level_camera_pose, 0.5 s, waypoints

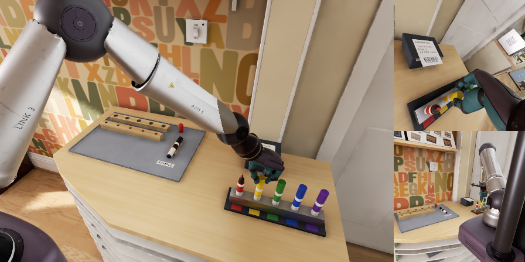R 192 513 461, 3 100 -5, 96 -1 27, 12, tips 14 32 124, 24 57 126, 6 60 125, -10 43 56, -22 42 51. Base. Camera 643, 0 59 80, 100 0 0
R548628365503600495596499527012t500500500i500500500m500500500r500500500l500500500 B500500500

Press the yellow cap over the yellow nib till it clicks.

R548628365502600495596499527000t504525491i497484494m500490496l501499501 B500499500
